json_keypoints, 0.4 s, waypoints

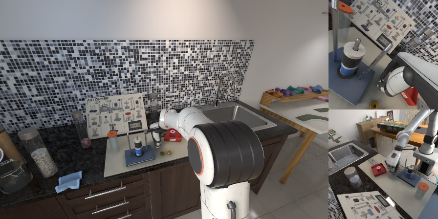R 691 31 26, 0 -1 -100, 99 17 0, 2, tips 21 48 176, 23 81 178, 9 62 93, -14 58 83, -30 57 75. Camera 31 136 618, 86 -20 -46, -23 -97 0
{"arm": {"points": [690.6, 31.6, 145.8, 680.0, 28.9, 25.8, 701.6, 32.7, 25.8], "thumb": [21.1, 48.3, 176.1], "index": [22.6, 81.4, 177.9], "middle": [9.3, 61.6, 93.3], "ring": [-13.7, 57.6, 82.6], "little": [-30.1, 57.3, 74.7]}}

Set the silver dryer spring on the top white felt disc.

{"arm": {"points": [690.6, 32.2, 188.1, 680.8, 29.7, 68.1, 700.7, 33.2, 68.1], "thumb": [22.3, 58.3, 173.5], "index": [23.7, 72.0, 175.0], "middle": [9.3, 62.8, 89.0], "ring": [-14.2, 60.0, 79.3], "little": [-30.0, 58.5, 73.1]}}
